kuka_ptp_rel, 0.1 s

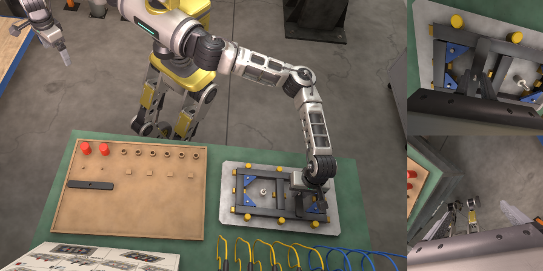R joints 83 54 -57 123 -78 115 -109, 343 -212 226, 0 0 -100, 0 -100 0, 110. L joints 104 122 -104 78 -97 87 -7, 113 696 58, 0 0 -100, 59 -81 0, 24. Torso joints 410. Base. Camera 639 666 1032, -42 -31 -85, -66 75 6

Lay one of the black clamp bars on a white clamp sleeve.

R: PTP_REL {A1 0.02, A2 -0.05, A3 -0.02, A4 -0.02, A5 -0.01, A6 0.02, A7 0.04}
L: PTP_REL {A1 0.02, A2 -0.11, A3 -0.20, A4 -0.20, A5 0.08, A6 -0.10, A7 -0.08}
L: GRIP(38.8)
